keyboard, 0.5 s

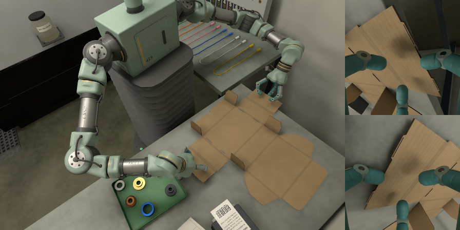R -4 843 347, 37 87 33, 65 -50 58, 50, tips 0 -35 133, 28 16 133, -28 16 132. L 378 843 690, -37 87 -33, 64 50 58, 50, tips 0 35 133, 28 -16 133, -28 -16 133. Base. Camera 869, -9 80 59, 99 12 0

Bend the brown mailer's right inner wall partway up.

R> d13 r35 w12 i2 l2 x4 thumb 0 2 -1 L> a13 r35 s11 k2 j2 x4 thumb 0 -1 0
